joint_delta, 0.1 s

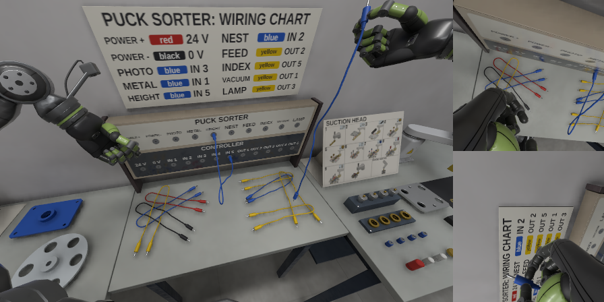R joints 100 52 -67 82 134 -43 97, 568 -147 593, 4 94 35, 81 18 -56, 1, tips 20 34 107, 20 56 109, 7 45 62, -10 43 56, -22 42 51. L joints 123 89 -96 115 119 -91 105, 351 299 331, -5 -87 -49, -37 -44 82, 13, tips 17 -27 107, 17 -67 108, 6 -43 74, -10 -40 66, -22 -39 60. Torso joints 469. Base. Head 13 40. Camera 105 20 597, 74 17 -64, 23 -97 0

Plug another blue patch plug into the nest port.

R500500500500500500500499t501508496i500491495m500499501r500500500l501499500 L500500500500500500500499t500500500i499500500m500500500r500500499l500500500
